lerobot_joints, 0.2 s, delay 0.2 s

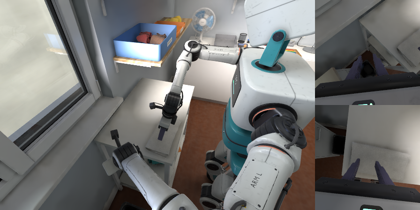R joints 95 -2 -112 90 -97 69 94, 427 67 859, 20 -1 -98, 1 -100 1, 56. L joints 108 68 -124 103 -88 42 1, 541 316 915, 43 -27 -86, -53 -85 0, 40. Torso joints 377. Base. Camera 254 578 1545, 27 -70 -66, -94 -34 -2
{"right_j1.pos": 95.3, "right_j2.pos": -2.3, "right_j3.pos": -111.8, "right_j4.pos": 90.3, "right_j5.pos": -96.6, "right_j6.pos": 68.9, "right_j7.pos": 94.4, "right_grip.pos": 44, "left_j1.pos": 107.9, "left_j2.pos": 67.7, "left_j3.pos": -123.8, "left_j4.pos": 102.7, "left_j5.pos": -87.5, "left_j6.pos": 41.6, "left_j7.pos": 0.6, "left_grip.pos": 31, "t1.pos": 376.9, "forward.pos": 0.0, "left.pos": 0.0, "turn_left.pos": 0.0}

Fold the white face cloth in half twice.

{"right_j1.pos": 88.7, "right_j2.pos": -10.8, "right_j3.pos": -113.0, "right_j4.pos": 76.2, "right_j5.pos": -96.5, "right_j6.pos": 67.5, "right_j7.pos": 90.0, "right_grip.pos": 38, "left_j1.pos": 107.9, "left_j2.pos": 67.7, "left_j3.pos": -123.8, "left_j4.pos": 102.8, "left_j5.pos": -87.6, "left_j6.pos": 41.6, "left_j7.pos": 0.6, "left_grip.pos": 31, "t1.pos": 376.9, "forward.pos": 0.0, "left.pos": 0.0, "turn_left.pos": 0.0}
